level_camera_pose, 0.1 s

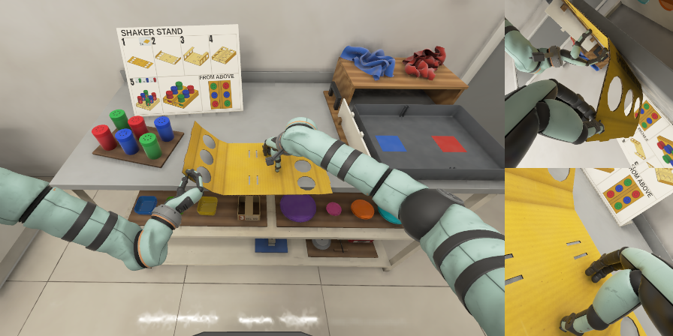R 62 534 494, 0 100 1, -39 -1 92, 61, tips 13 2 104, 18 76 105, 3 76 105. L -165 464 378, -26 3 97, -96 12 -26, 0, tips 15 -35 104, 17 -45 104, 4 -41 104. Base. Head 0 42. Camera 1368, 0 76 66, 100 0 0
R516633374500600501461499592061t500500500i500500500m500500500 L459616345474503597404512474000t500500500i500500500m500500500 B500500500 E500500

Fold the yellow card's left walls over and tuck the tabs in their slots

R516635373500600500461500592063t501500500m500503502 L464613345473497596404488473001t504464475i498523486m501511493
